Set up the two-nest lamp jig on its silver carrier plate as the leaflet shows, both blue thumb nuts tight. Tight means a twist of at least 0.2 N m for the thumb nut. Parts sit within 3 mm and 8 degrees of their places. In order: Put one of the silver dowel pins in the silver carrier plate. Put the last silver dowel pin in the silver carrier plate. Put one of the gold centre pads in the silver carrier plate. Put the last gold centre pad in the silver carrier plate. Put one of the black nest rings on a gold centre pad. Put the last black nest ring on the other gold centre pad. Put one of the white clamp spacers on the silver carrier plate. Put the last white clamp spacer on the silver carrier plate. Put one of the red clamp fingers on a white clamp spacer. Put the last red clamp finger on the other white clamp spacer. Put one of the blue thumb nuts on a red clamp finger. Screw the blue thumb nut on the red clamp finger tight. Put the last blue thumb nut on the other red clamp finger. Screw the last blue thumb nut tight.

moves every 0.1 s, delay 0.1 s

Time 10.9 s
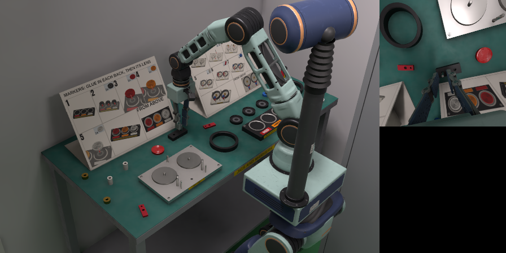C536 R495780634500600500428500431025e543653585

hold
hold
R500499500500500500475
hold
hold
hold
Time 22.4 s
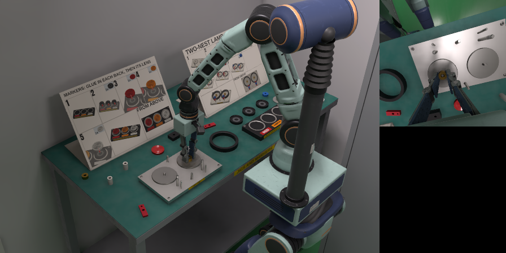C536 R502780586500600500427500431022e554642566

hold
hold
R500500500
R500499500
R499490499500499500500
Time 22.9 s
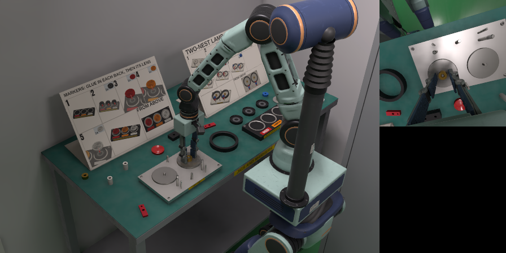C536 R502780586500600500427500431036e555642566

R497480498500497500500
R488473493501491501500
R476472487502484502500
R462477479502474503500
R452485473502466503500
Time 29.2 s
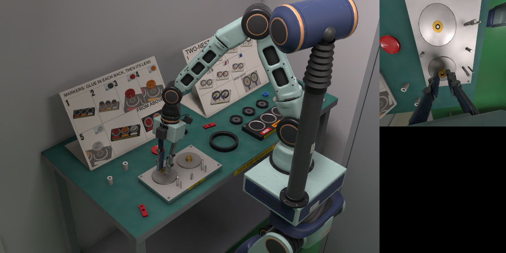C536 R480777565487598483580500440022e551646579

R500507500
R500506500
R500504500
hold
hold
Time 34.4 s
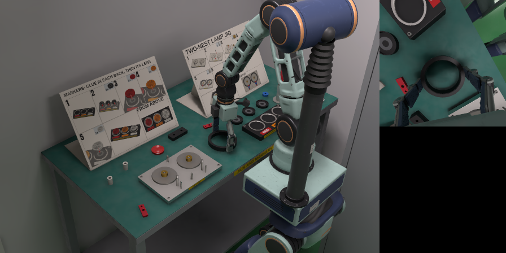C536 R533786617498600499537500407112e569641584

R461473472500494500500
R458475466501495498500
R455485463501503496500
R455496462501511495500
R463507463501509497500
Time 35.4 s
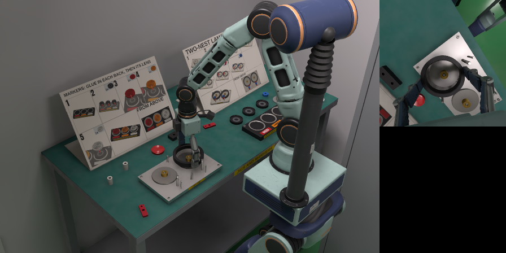C536 R502781586501600500540500408112e557643575

hold
hold
R501503500
R501507500500500499500
R500508500
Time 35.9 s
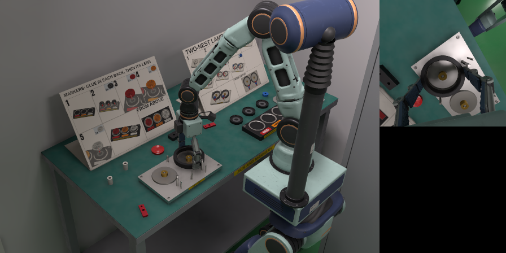C536 R503782586501600499540499408112e556643576

R499506500
R500503500
hold
hold
R501501500500500500513
hold
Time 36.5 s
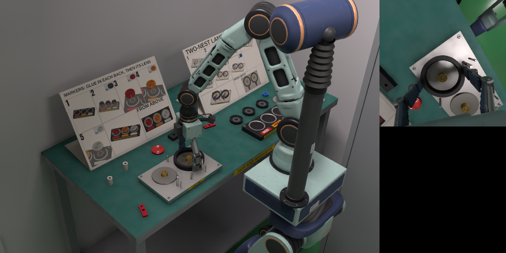C536 R502784586501600500540499408112e555644576

R500501500
hold
R500496500
R500488500
R499485507499502502500
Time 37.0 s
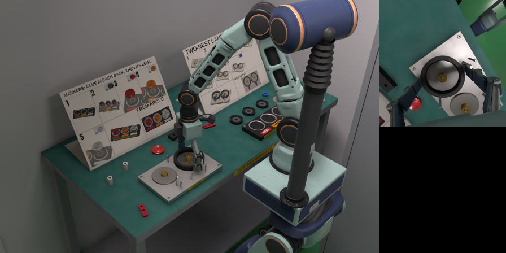C536 R502783586501600500540499408125e556643575

R498487519497504506500
R505491531496505509500
R518492541496506510500
R531492545496506510500
R540493546497506509500
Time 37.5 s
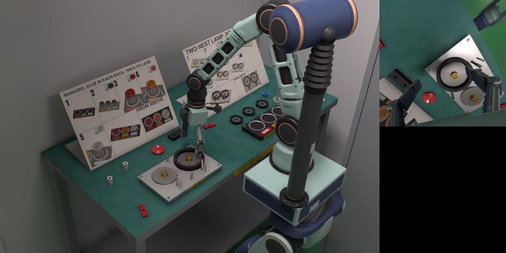C536 R507777601487599494532499405125e570640579

R544494544498505508500
R547495543499505507500
R549496542499504506500
R550496541499503505500
R549495542499502504500
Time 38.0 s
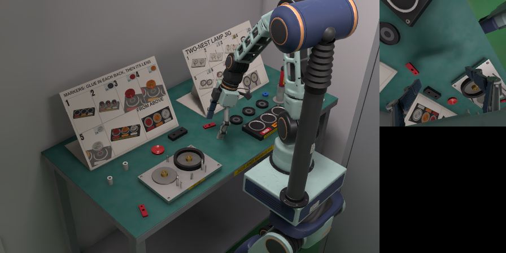C536 R533774624472596493524499403125e583639582

R548495542499500503500
R548494543500497501503
R546494543500495500500
R546493545501494499500
R545493546501492498500
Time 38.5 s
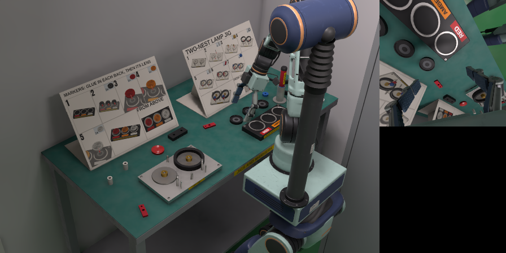C536 R559770648468594490528499404128e592643594

R544491546502489497500
R543491547502487495500
R542490548503485494500
R541489549504482493500e504518527
R540490549506481493500e503519526
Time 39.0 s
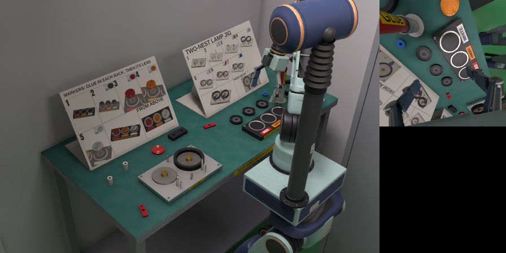C536 R584765673478596486551499414128e598652609

R539492550507482493500
R540497552507485492500
R540504551507490492500
R538515549507498493500
R536525545507507495500
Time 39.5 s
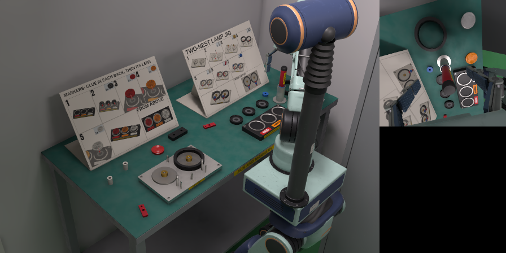C536 R606763700494600492572499430128e602667625

R530534538506516496500
R523540528504523496500
R514537519503523497500
R508528511502518498500
R504515505502511499500
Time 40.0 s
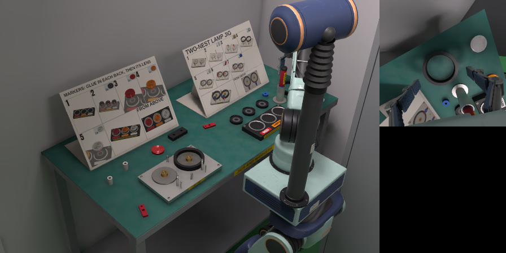C536 R620782716500600499546499411128e604684635

R500506501501505500500
hold
hold
hold
R500505501
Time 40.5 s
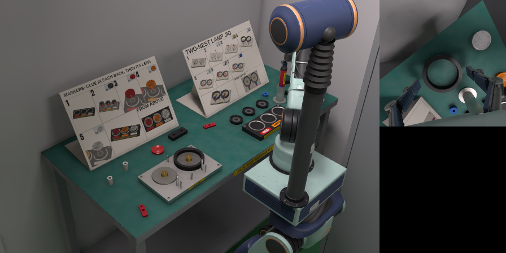C536 R620784717500600500539500408128e604684636

R500510501501500500500
R500512501
R499510500
R500506501
R500502500
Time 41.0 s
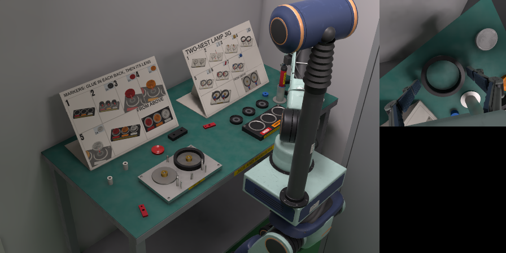C536 R620789717500600500539500408128e604686637

R500500500
R500500500500499500473
hold
hold
hold
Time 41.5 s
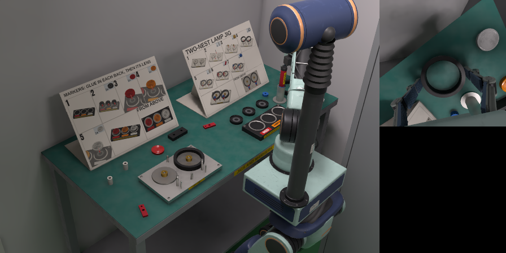C536 R620789717500600500540500408113e604686637

hold
hold
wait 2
Re495500501
Re487501502
Re482502504
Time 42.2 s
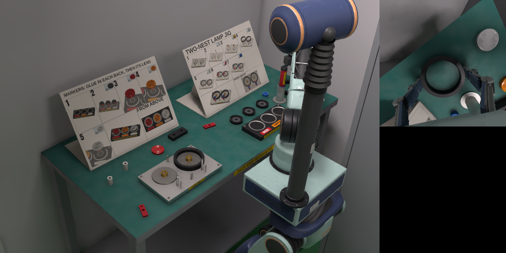C536 R620789717500600500540500408113e601686637

R500501499e480503505
Re480503504
Re481505504
R500502500500501500500e481508505
Re481509504
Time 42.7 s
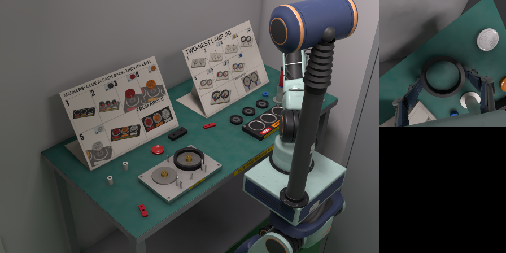C536 R620789717500600500540500408113e591689639

Re482509504
Re482511504
R502498497500499501500e487505502
R505493492
R512485482499499502500
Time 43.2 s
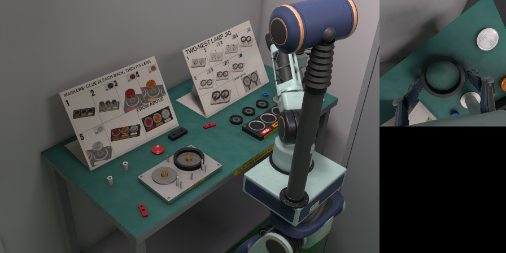C536 R621788716499600500541500409113e584691640

R517478469498498504500
R517475458497500506500
R512474450496505506500
R502474446496510506500e495462474
R491475445497516505500e487462470
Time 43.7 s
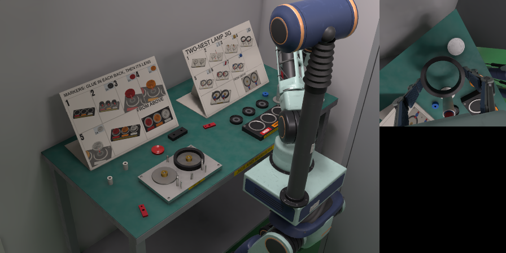C536 R628776696490600498537501407113e586672629

R480478444497521504500e482460463
R471481446497526503500e478460458
R464484449498529502500e476463453
R459487451498531501500e476466447
R455490454498532501500e480469442
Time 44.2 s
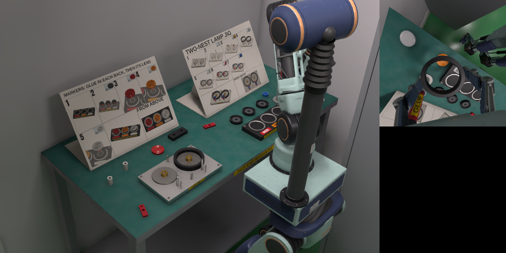C536 R614766667484599504491502400113e574650603

R453492458498532501500e492471438
R455493462498530500500e511473436
R462495468498524500500e526479444
R466495473499521500500e534485452
R466495474499519500500
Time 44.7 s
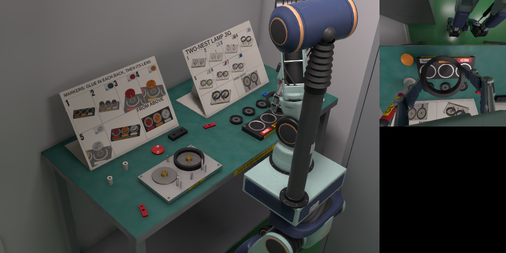C536 R590762646488599511441501420113e582636571

R464496473499517500500
R465497473499515501500
R462496471500514501500
R456496467500514501500
R451496464500511501500
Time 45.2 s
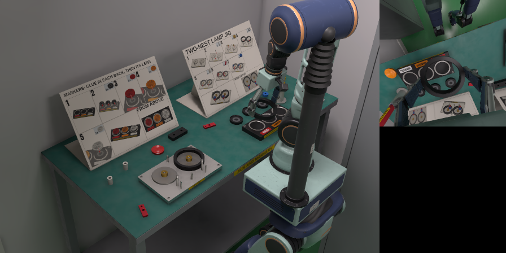C536 R569760631491599514419501441113e601636557

R449498463500507501500
R448499462
R447499462499498502500
R447500463499492502500
R445501463500486502500e485499510
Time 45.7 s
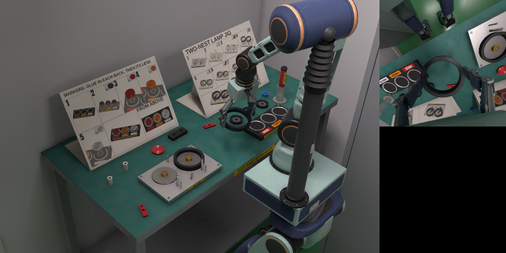C536 R541759611492598516416502446113e598635555

R444502463500481502500e481499513
R444503463500475503500e476499512
R444503464499469503500e470499508
R444505465499466502500e464501501
R444507465499463502500e457504496
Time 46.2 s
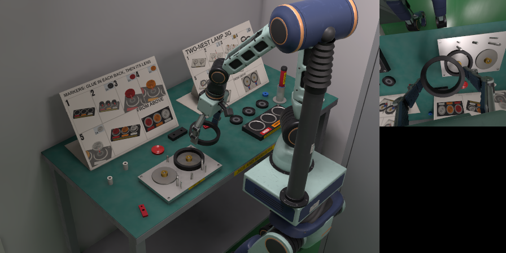C536 R510761591483598512449501414113e583635559

R446510465499462501500
R449515464499462499500
R453522464499462495500
R465528469500467492500
R479532476501474490500
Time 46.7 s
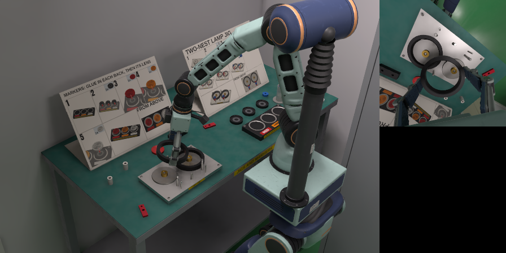C536 R483769572485599499517501401113e554642556

R491529484502482491500
R499522491503490493500
R503513496502496495500
hold
hold
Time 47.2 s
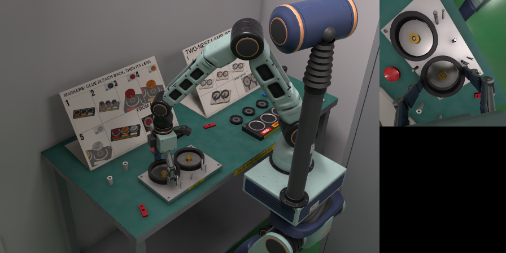C536 R480781565500600500540500408113e541648554

hold
R500500500
R500502500
R500505500500500501500
R500506500
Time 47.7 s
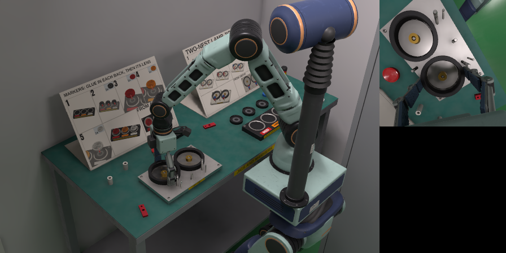C536 R480782566500600500540500408113e541649554

R500506500
R500505500
hold
R500501500500500500500
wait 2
R500502500500500500512
